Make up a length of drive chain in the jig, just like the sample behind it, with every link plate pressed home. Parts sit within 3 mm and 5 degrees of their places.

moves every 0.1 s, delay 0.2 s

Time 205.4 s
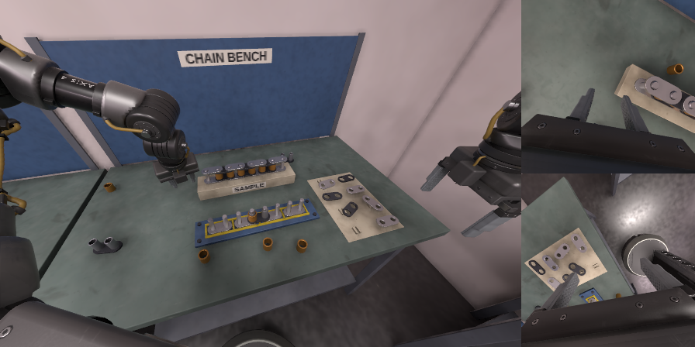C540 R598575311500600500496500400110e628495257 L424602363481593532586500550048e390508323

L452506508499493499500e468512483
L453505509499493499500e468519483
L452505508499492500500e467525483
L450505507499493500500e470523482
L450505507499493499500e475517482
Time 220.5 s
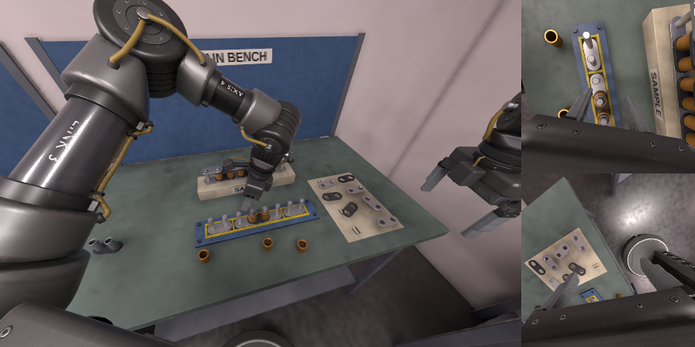C541 R598575311500600500496500400110e628495257 L479604344470595504516500599060e452503330

L467498501499510500500
L474501502499513500504
L477503502499516500500
L480503502498517499500
L481503502498517499500e475503501
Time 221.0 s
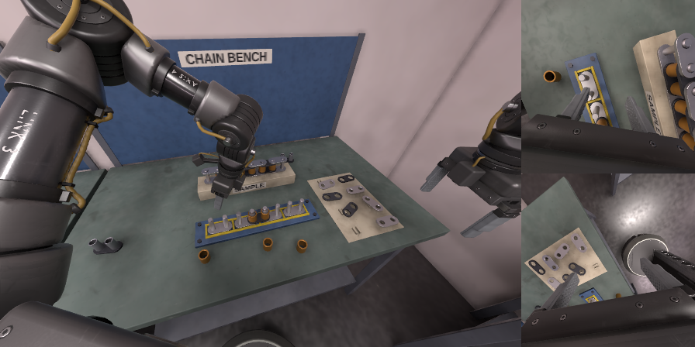C541 R598576311500600500496500400110e628495257 L465604345471595508533502594064e436500330

L480503503499517499503e472508503
L480504502499517499500e471508502
L480504502499517499500
L480504503499517499500
L481504503499517499503
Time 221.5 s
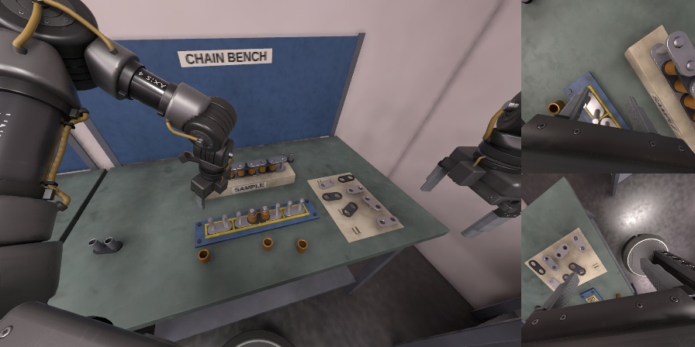C541 R598575311500600500496500400110e628495257 L454605346477596514562503578067e422502331

L480504502499517499500
L481504501499517499500
L480503501498518499500e468509496
L481503502498518499504e468510494
L481503502499517499500e468510492
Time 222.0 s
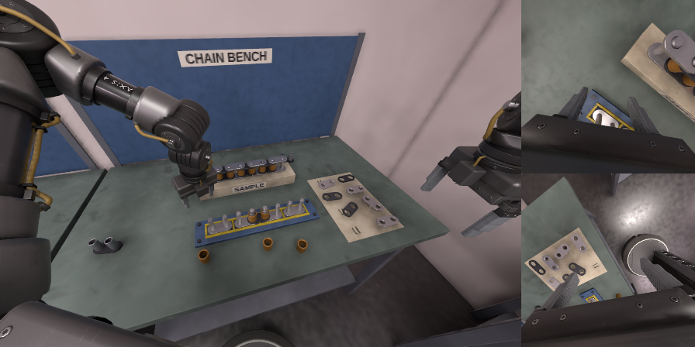C540 R598575311500600500496500400110e628495257 L445607347483597518581504558070e407505329

L480503502499517499500e466513491
L480503503499517499500e465514491
L479504502499517499503
L480504502499517499500
L480503502499517499500e467516486
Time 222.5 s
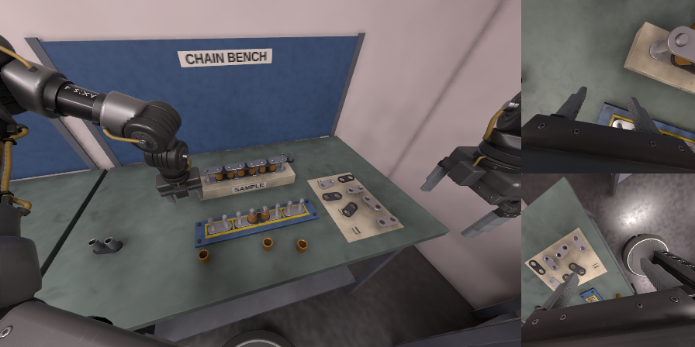C540 R598576311500600500496500400110e628495257 L435609349491598520595503531077e390511325

L480503502499517499500
L481504502499517499504
L481505502499517499500e471519484
L481505501499517499500e472523484
L481504501499517499500e474521484
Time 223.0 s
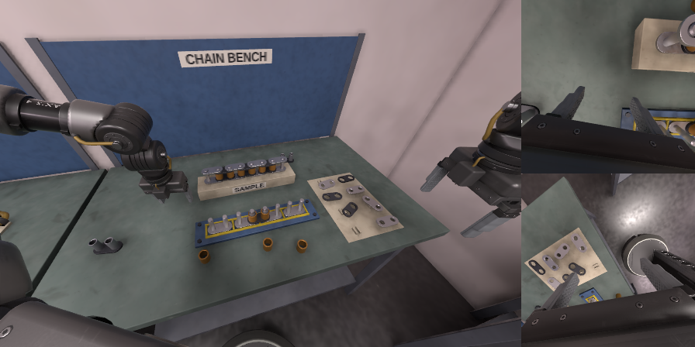C540 R598576311500600500496500400110e628495257 L425611350498598519600501501081e374519317

L482503501499516499500e479515484
L487502501499512500500
L491502500499508500505
hold
hold
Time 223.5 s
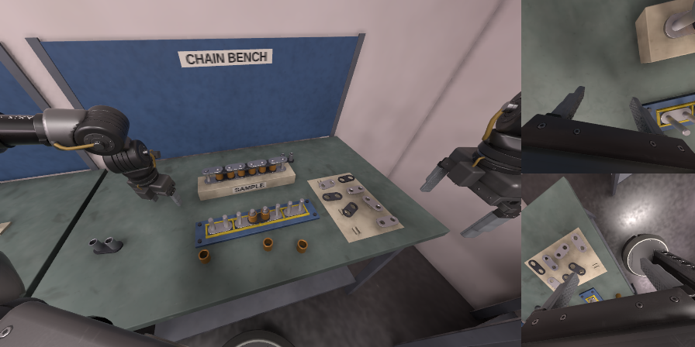C540 R598576311500600500496500400110e628495257 L417613350504599517597500477081e364526311

hold
L500499500500500500497
hold
hold
hold
hold
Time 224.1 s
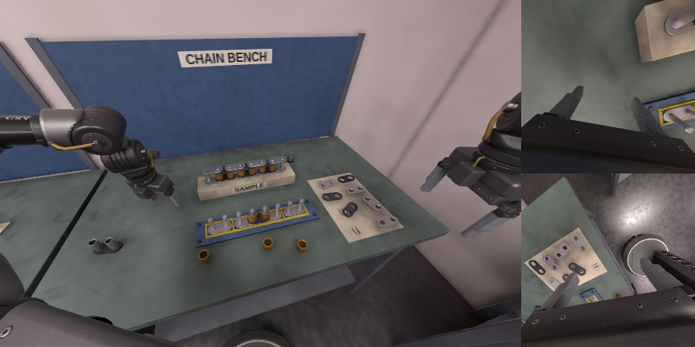C540 R598576311500600500496500400110e628495257 L417613350504599517597500477083e364527310

R500497500 L500498500
R500491500e500492500 L500492500e500492500
R500484500e500484500 L500484500e500484500
R500481500e500480500 L500480500e500479500
R500485499e500484500 L500484500e500484500
R500492500e500492500 L500492500e500492500
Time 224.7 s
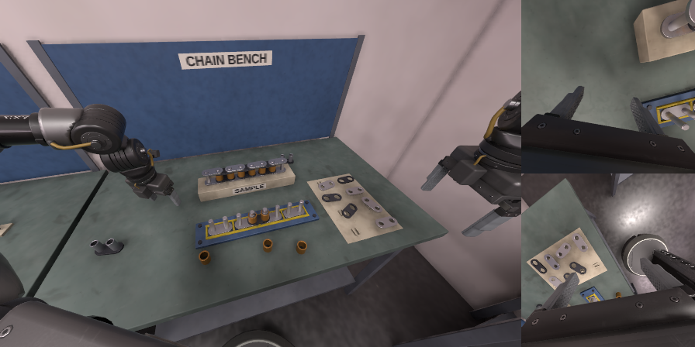C540 R598575311500600500496500400110e628495257 L417612351504599517597500477083e364526310

hold
R500500500
hold
hold
hold
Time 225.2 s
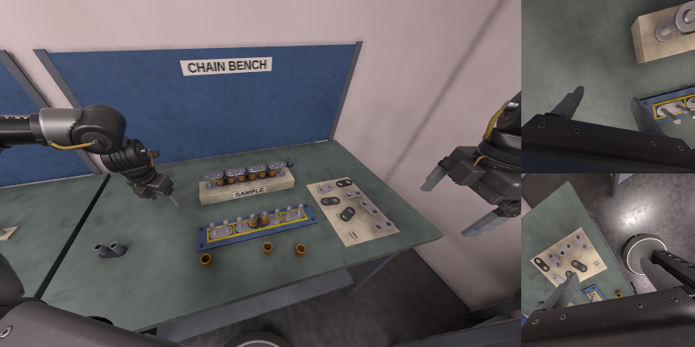C541 R598575311500600500496500400110e628495257 L417612351504599517597500477083e364526310

B500500509
B500500525
R499499501 B500500543
R497499501 L497501499 B500500556
R497499501 B500500563
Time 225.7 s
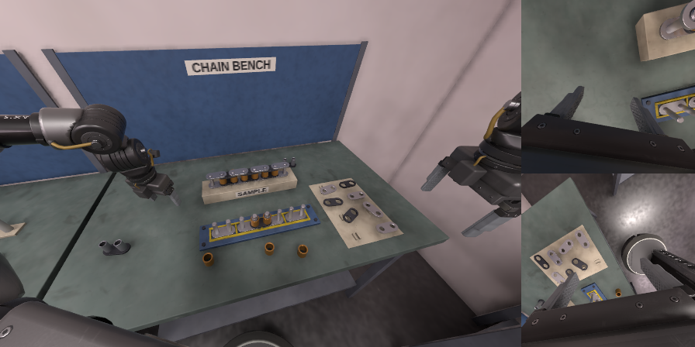C540 R598575311499600500496500400110e627495260 L417612351504599517597500477083e361526308

L498500499 B500500564
R500500500 B500500561
B500500553
B500500539
R501500499 L501500500 B500500520
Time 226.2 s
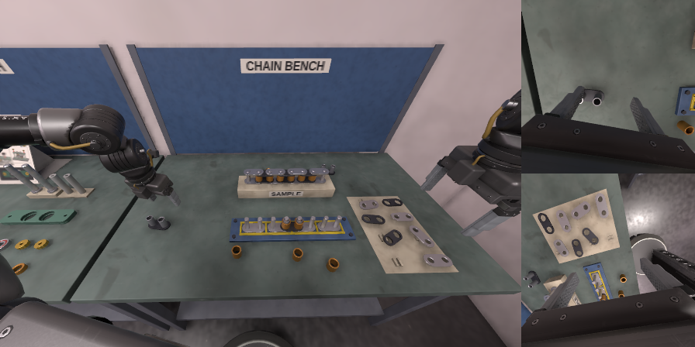C540 R598575311500600500496500400110e627494260 L417612350504599517597500477083e362526307

hold
R503500498 L503499501
hold
hold
hold
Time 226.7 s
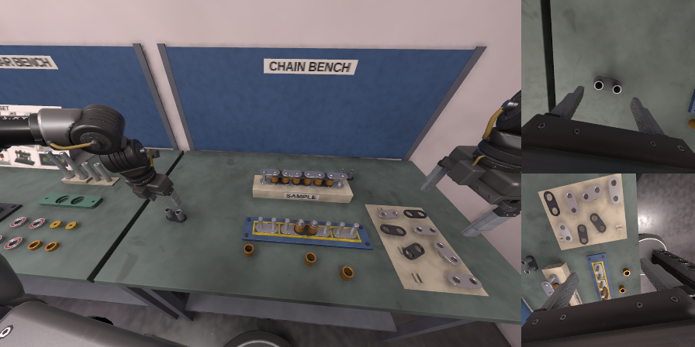C540 R598575311500600500496500400110e628495257 L417612351504599517597500477083e364526310

hold
hold
hold
hold
hold
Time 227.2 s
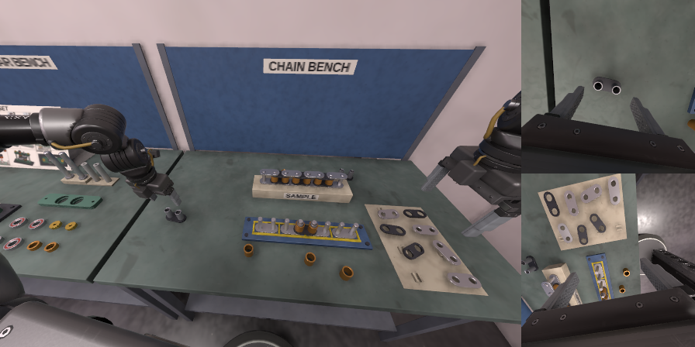C540 R598575311500600500496500400110e628495257 L417612351504599517597500477083e364526310

L500504500
L500508500501500500500
L501515501502500500500
L501521501502500499500
L500526501503500499500e496522503
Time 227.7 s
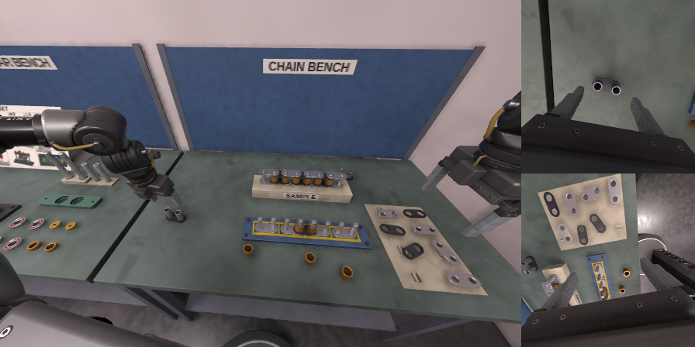C540 R598575311500600500496500400110e628495257 L417614351504598517597500477083e364528311

L500527501503500499500e496523502
L499527501503500499500e496523501
L500524501e496522501
L500519500502500500500
L500513500502500500500
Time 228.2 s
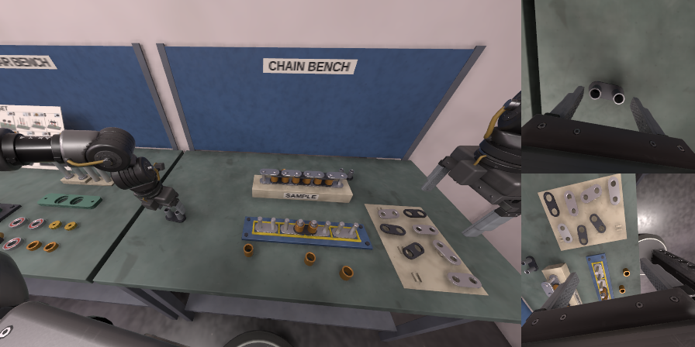C541 R598575311500600500496500400110e628494257 L417627351506597522597500477083e362538312

L500506500
hold
hold
hold
hold
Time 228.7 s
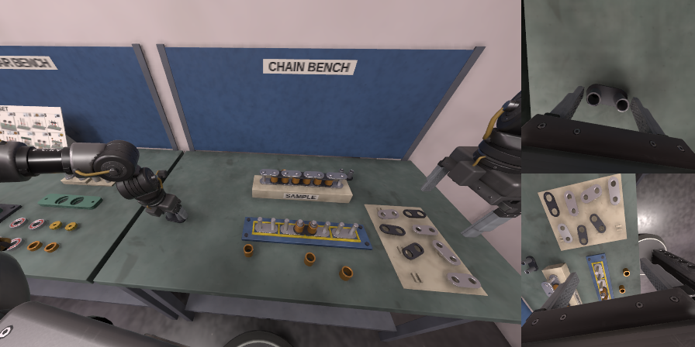C540 R598575311500600500496500400110e628495257 L417632352506597523597500477083e362542313

L500500500500500500460
L500500500500500500460
L500500500500500500460
L500500500500500500460
L500500500500500500490
L500500500500500500490
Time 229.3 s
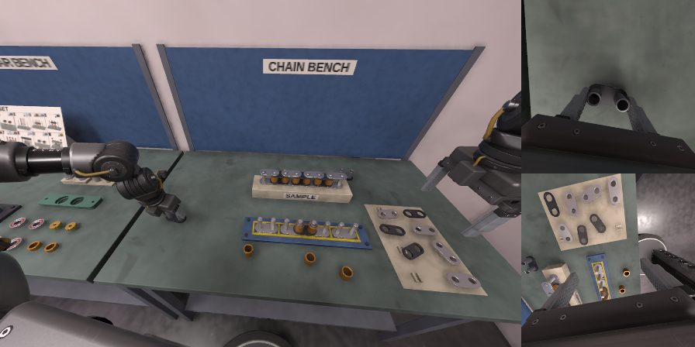C540 R598575311500600500496500400110e628495257 L417633352506597523597500476066e362542313

L500500500500500500490
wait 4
L500495500
L501490500
L504482499
L509477498500499500500
L519474497500498500500
L530475496500496500500
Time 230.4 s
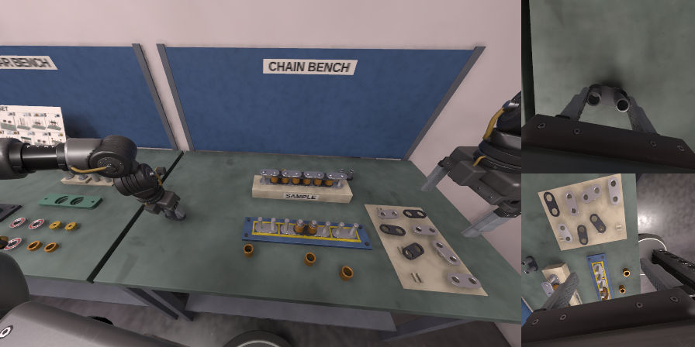C541 R598575311500600500496500400110e628495257 L419627351506597523597500477066e363539312

L538477494500495500500e532475525
L542477493500494500500
L542478492499495500500
L543479492499495500500
L543480492500495500500
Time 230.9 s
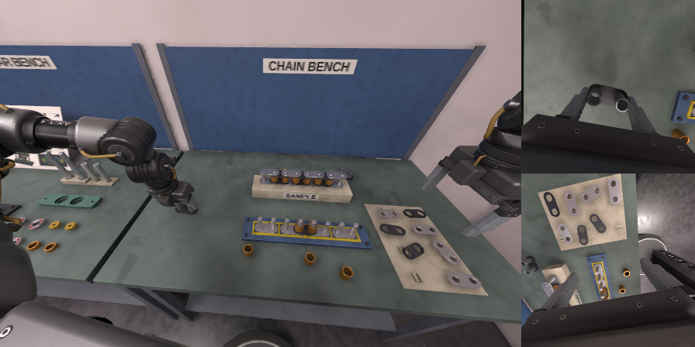C541 R598575311500600500496500400110e628494257 L439613348503597523599500486066e378527324

L544482492500495500500e549473518
L545486491e553468513
L545490491e554471511
L546493491e553481511
L547495491e552489510
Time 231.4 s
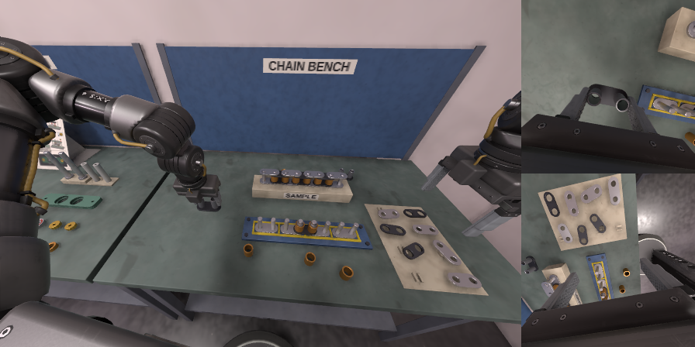C541 R598575311500600500496500400110e628494257 L459607344502597524600500492066e404513332

L549496492e553492507
L549496493e552494504
L549496492e551495502
L549496491e551496500
L549498491e550499498
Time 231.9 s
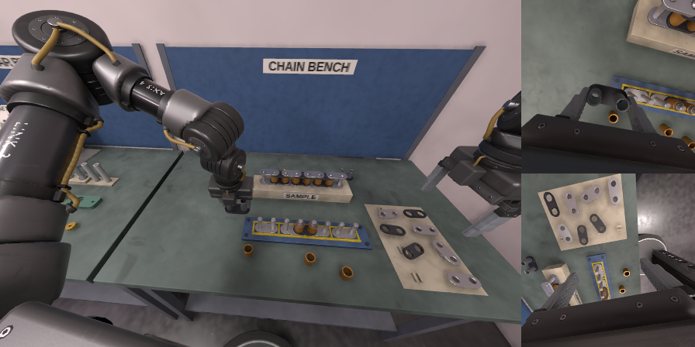C541 R598575311500600500496500400110e628495257 L483605339502597524600500491066e430508335

L548501493e548502496
L546504495
L544506496
L533508497
L521510498
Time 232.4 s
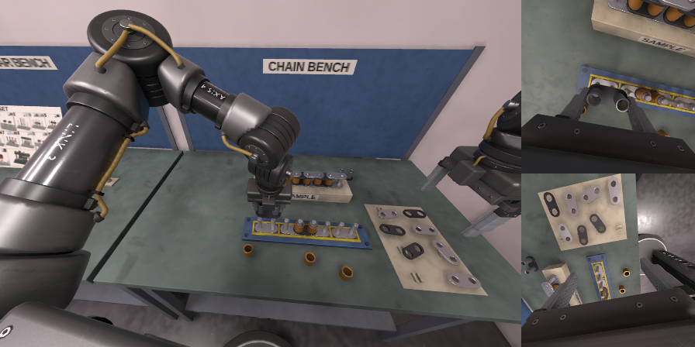C541 R598575311500600500496500400110e628495257 L507606336502597523600500491066e454510333

L509511500
L502512501
L500509501
L500506500
L500502500
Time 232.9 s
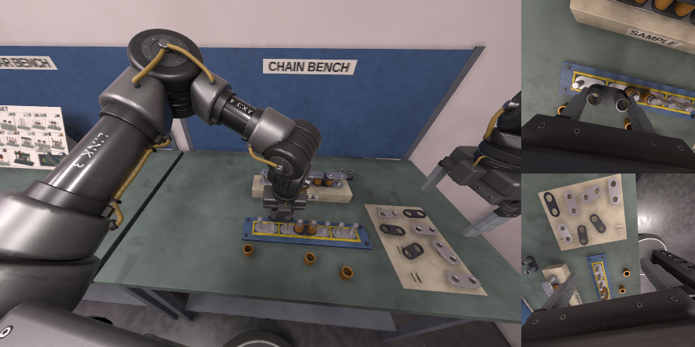C541 R598575311500600500496500400110e628495257 L513612336502597523600500491066e461515334

hold
hold
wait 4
L499499500
hold
hold
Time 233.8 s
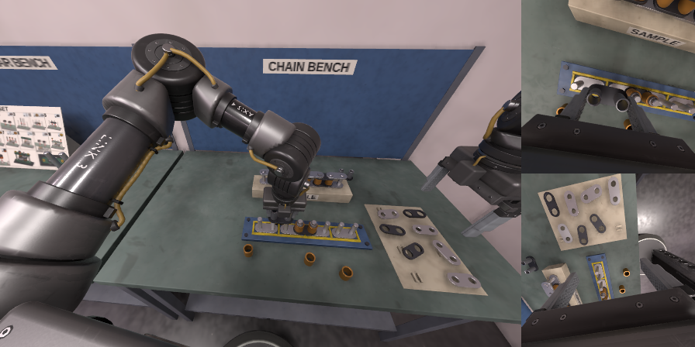C540 R598575311500600500496500400110e628495257 L513613336502597524600500491066e461515334

hold
L500499499
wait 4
L500500501500499500500
L500501501
L499503501
L499504501
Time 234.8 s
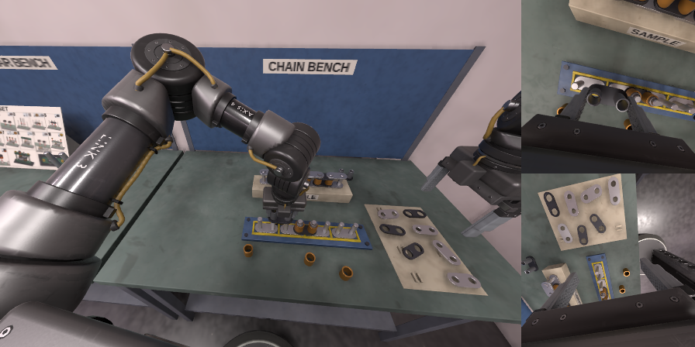C540 R598575311500600500496500400110e628495257 L513613336502597524600500492066e461516334

L499504501
L500503501
L500503500
L500504500
L499504499
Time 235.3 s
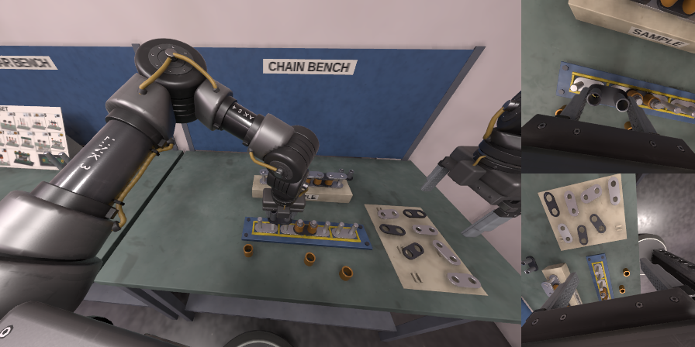C541 R598575311500600500496500400110e628495257 L513615337502597523600500492066e461517335

L499503500501499500500
L499502500
L499502500
hold
hold
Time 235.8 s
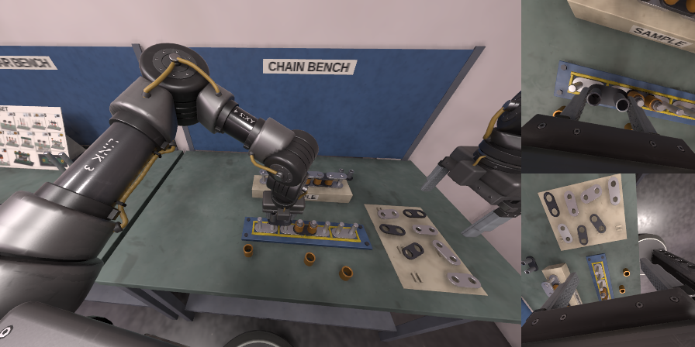C540 R598575311500600500496500400110e628495257 L513617336502597524600500493066e462519335

hold
L500501500
L500503500
L500506500
L500509500
L500510500
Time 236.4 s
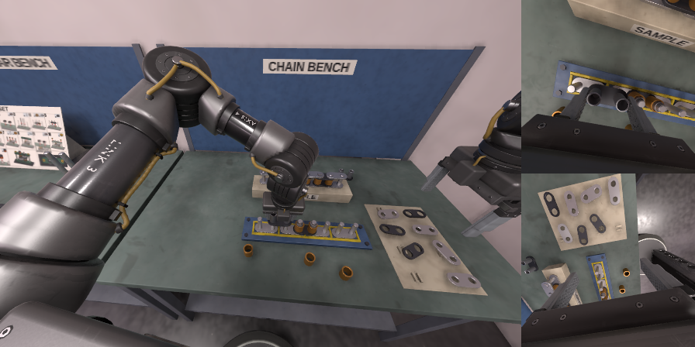C540 R598575311500600500496500400110e628495257 L513619336502597524600500493066e462520335

L499511500
L499511500e503506501
L500511500e504506500
L500510500
L500510500
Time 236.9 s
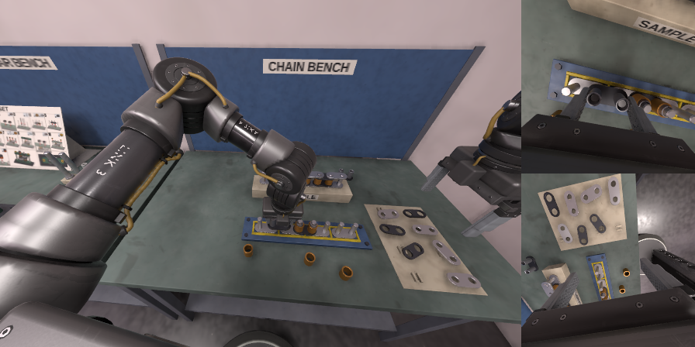C540 R598575311500600500496500400110e628494257 L513624337502597524600500493066e464523336

L500507500
L499505500
hold
hold
L500499500
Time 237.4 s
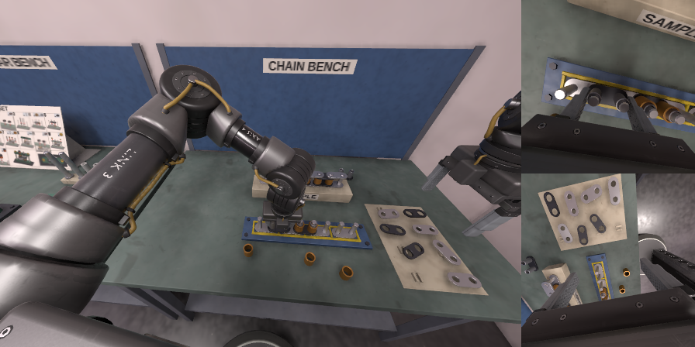C540 R598575311500600500496500400110e628494257 L513627336502597524600500493066e464526337

hold
hold
L500500500500500500514
L500500500500500500506
hold
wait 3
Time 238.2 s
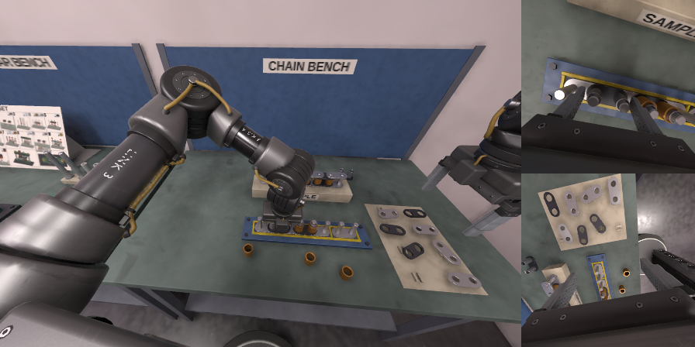C540 R598575311500600500496500400110e628494257 L513627337502597524600500493072e464526337

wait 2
L499495500
L499489500
L500480499
L499475498
L498473497500498500500
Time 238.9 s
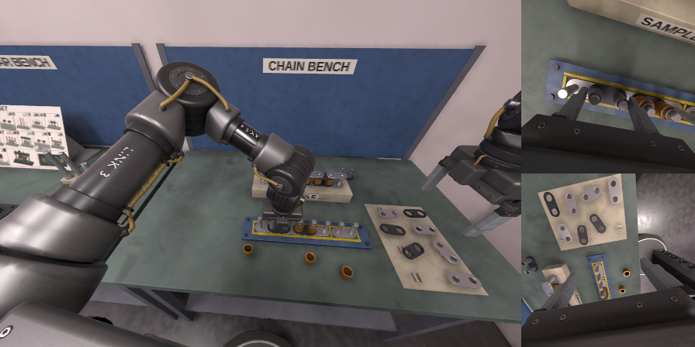C541 R598575311500600500496500400110e628494257 L513622336502597524600500493072e463523336

L495477495499495500497
L492485494499490500507
L491494493499486500504
L489499492500483500500
L488500492500483500505e503495498
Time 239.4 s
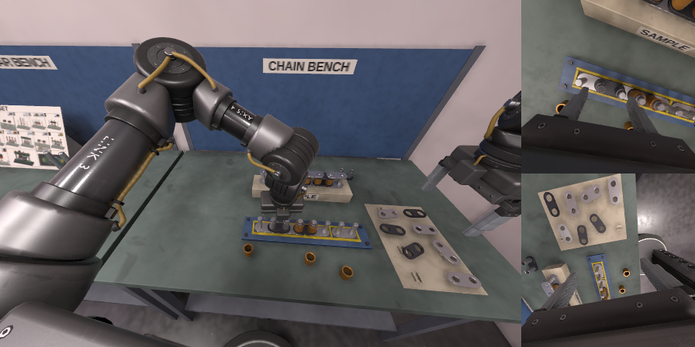C540 R598575311500600500496500400110e628494257 L510614334498597523600500509066e461516335

L487500491499483500500e503490495
L487501492499482500497e503488494
L487501491499482500500e502493495
L488501491499482500497
L487501491499483500500
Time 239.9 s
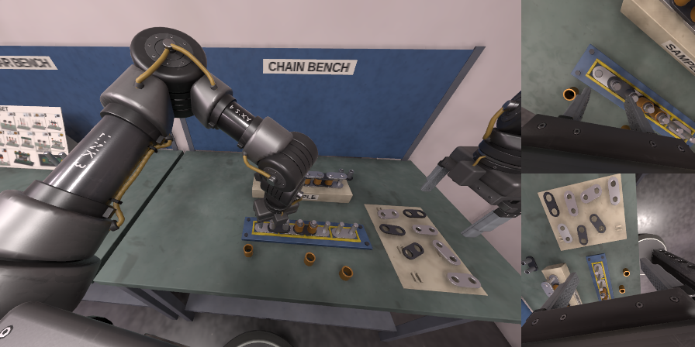C540 R598575311500600500496500400110e628495257 L504615330492597522593499536061e462513333

L487501491500483500497
L487500491500482500500
L488501491499482500500
L489501491499483500500
L488501491499483500495
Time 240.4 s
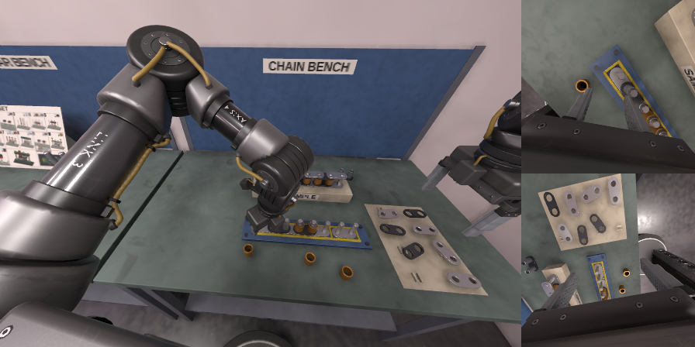C540 R598575311500600500496500400110e628494257 L497615325486598517576500565055e460513334

L488501491499482500500
L488502491499483500500
L488505491500486500500
L488510491500489500500e497505503
L489516491500493500500
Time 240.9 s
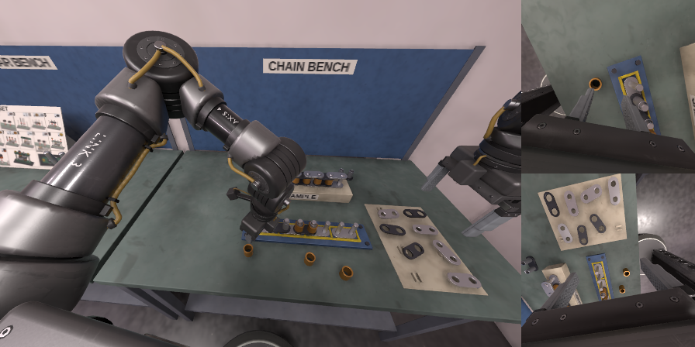C540 R598575311500600500496500400110e628494257 L491616321482598512555500584050e458515335

L489519492500497500503
L491516493
L494511495
L498505497500500500496
hold
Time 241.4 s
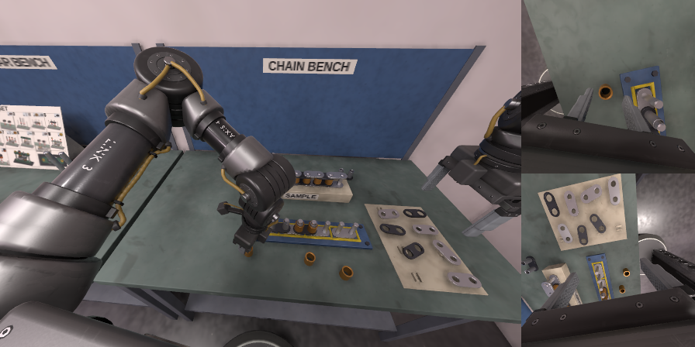C541 R598575311500600500496500400110e628494257 L487624317482598511551500586053e458521337

L500500500
hold
hold
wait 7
L500502500
L500506499
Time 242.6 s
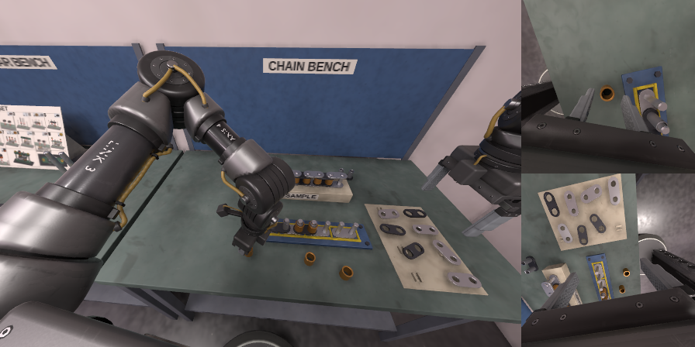C540 R598575311500600500496500400110e628494257 L487624317482598511551500586049e458521337

L500511499
L500515499
L500517500
L500517500
L500514500
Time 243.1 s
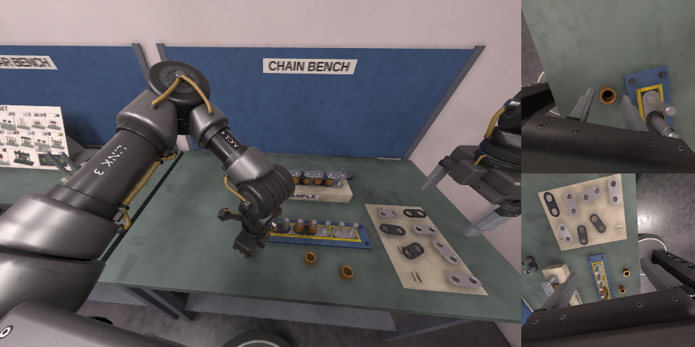C540 R598575311500600500496500400110e628494257 L487630317482598511551500586049e460526338

L500509499499500499500
hold
L500501500
hold
hold
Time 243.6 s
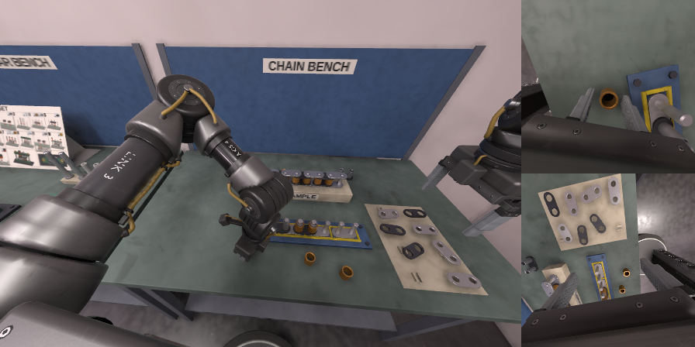C540 R598575311500600500496500400110e628494257 L487634317483598510551500586049e460530339

hold
L500500500500500500460
L500500500500500500460
L500500500500500500460
L500500499500500500462
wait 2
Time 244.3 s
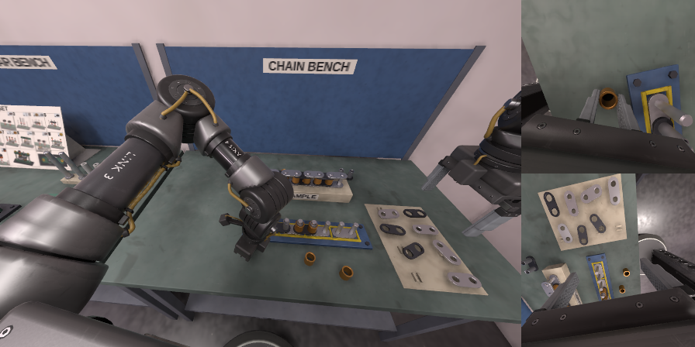C540 R598575311500600500496500400110e628494257 L487634317483598510551500586029e460530339

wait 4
L500496500
L500490501
L501481501500499500500
L502474502500497500500
L506467505500494500500e496469492
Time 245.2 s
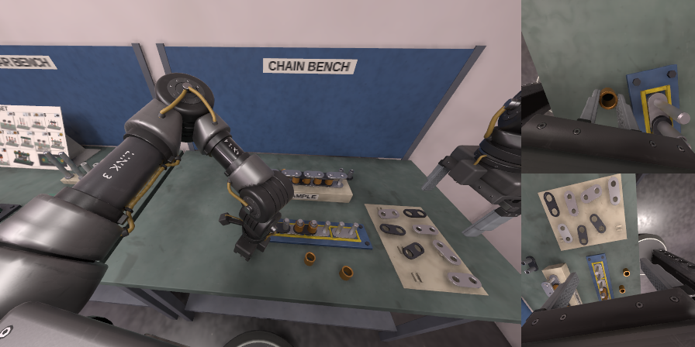C541 R598575311500600500496500400110e628494257 L487631317483598510551500586029e459527339

L510462509500491501500e495466490
L514463513500490501500e498467487
L518467516500491500500e502468484
L524475523500494500500e509475486
L528484528500497500500e514489490
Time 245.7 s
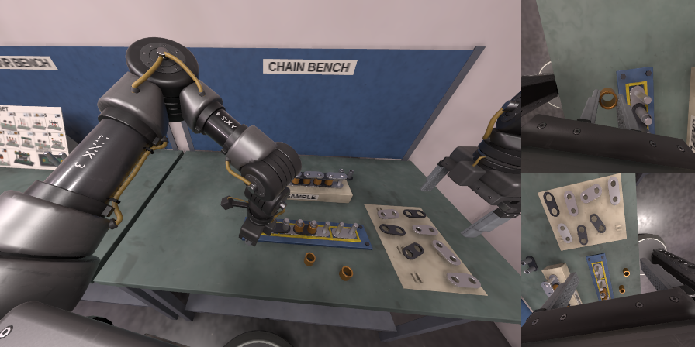C541 R598575311500600500496500400110e628494257 L493613322481598507538501592029e457511333

L529493530e518500494
L527499528e519505496
L520506520e517508498
L511511511
L504514504
